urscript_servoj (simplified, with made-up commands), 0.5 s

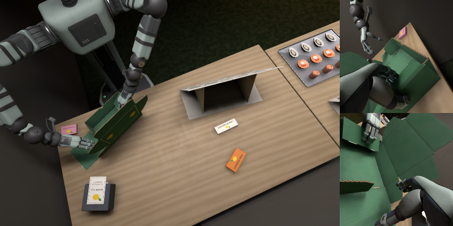R joints 133 33 -13 95 -34 -24 -65, 515 -304 881, 1 11 -99, 66 75 9, 81, tips 13 -10 103, 18 89 104, 3 90 105, -10 91 102. L joints 116 14 41 110 5 2 -71, 434 -35 844, 2 -4 -100, -28 96 -5, 47, tips 12 -12 104, 17 -70 105, 3 -72 104, -10 -69 102. Torso joints 684. Base. Camera 928 -11 1732, -33 15 -93, 54 84 -6
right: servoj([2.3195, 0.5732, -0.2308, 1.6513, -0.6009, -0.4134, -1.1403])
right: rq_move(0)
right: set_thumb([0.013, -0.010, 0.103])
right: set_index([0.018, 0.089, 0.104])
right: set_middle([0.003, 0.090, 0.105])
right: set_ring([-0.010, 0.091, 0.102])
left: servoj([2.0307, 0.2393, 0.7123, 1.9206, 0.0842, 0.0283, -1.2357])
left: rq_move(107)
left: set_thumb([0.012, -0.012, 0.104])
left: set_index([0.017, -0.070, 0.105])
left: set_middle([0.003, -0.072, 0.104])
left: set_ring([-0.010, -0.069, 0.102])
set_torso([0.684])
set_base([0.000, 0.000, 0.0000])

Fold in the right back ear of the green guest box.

right: servoj([2.0786, 0.6952, -0.0851, 1.2773, -0.6883, -0.6672, -1.0749])
right: set_thumb([0.012, -0.010, 0.103])
right: set_index([0.018, 0.088, 0.104])
right: set_middle([0.004, 0.090, 0.105])
left: servoj([2.0178, 0.2314, 0.7092, 1.9130, 0.0869, 0.0260, -1.2336])
left: rq_move(154)
left: set_thumb([0.013, -0.015, 0.105])
left: set_index([0.017, -0.066, 0.105])
left: set_middle([0.003, -0.068, 0.105])
left: set_ring([-0.010, -0.068, 0.102])
